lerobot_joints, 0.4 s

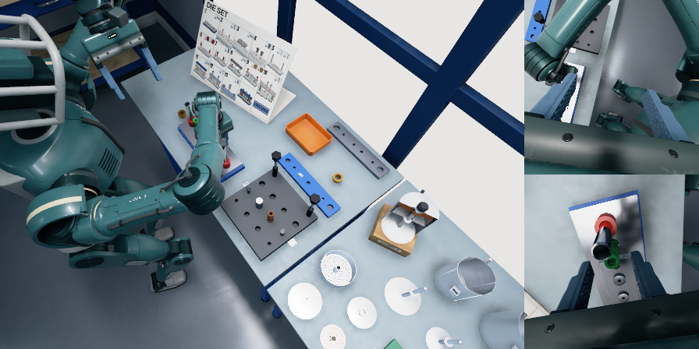R joints 111 17 -109 97 -72 75 151, 431 -24 960, 1 0 -100, -97 -25 -1, 47. L joints 125 22 -60 100 123 -91 -157, 285 -28 1296, 15 -50 -85, -96 -28 0, 82. Torso joints 363. Base. Camera 349 -600 1808, 18 44 -88, 93 -38 1
{"right_j1.pos": 110.6, "right_j2.pos": 16.7, "right_j3.pos": -109.2, "right_j4.pos": 97.5, "right_j5.pos": -72.1, "right_j6.pos": 75.2, "right_j7.pos": 150.6, "right_grip.pos": 43, "left_j1.pos": 124.7, "left_j2.pos": 22.1, "left_j3.pos": -60.1, "left_j4.pos": 100.3, "left_j5.pos": 122.6, "left_j6.pos": -90.6, "left_j7.pos": -157.1, "left_grip.pos": 74, "t1.pos": 363.2, "forward.pos": 0.0, "left.pos": 0.0, "turn_left.pos": 0.0}

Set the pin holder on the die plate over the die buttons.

{"right_j1.pos": 117.1, "right_j2.pos": 27.6, "right_j3.pos": -106.0, "right_j4.pos": 99.0, "right_j5.pos": -67.2, "right_j6.pos": 83.9, "right_j7.pos": 142.3, "right_grip.pos": 56, "left_j1.pos": 124.7, "left_j2.pos": 22.0, "left_j3.pos": -60.1, "left_j4.pos": 100.3, "left_j5.pos": 122.6, "left_j6.pos": -90.6, "left_j7.pos": -157.1, "left_grip.pos": 74, "t1.pos": 363.2, "forward.pos": 0.0, "left.pos": 0.0, "turn_left.pos": 0.0}
